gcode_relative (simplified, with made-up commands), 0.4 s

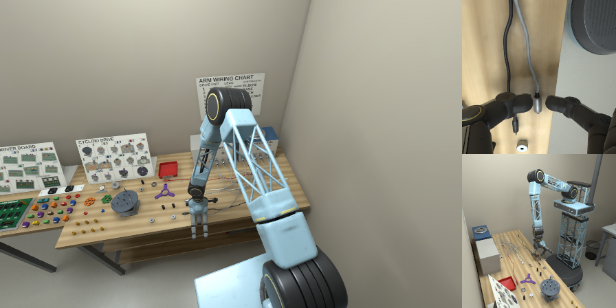R 577 184 29, -4 9 -100, -99 16 5, 17, tips 0 -21 157, 30 125 157, 0 19 160, -30 124 157. Base. Camera 17 179 1075, 67 -22 -71, -31 -95 0

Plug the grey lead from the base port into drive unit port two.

G91 G1 X0.6 Y-1.3 Z-7.3 A0.0 B0.0 C2.0 S17.3
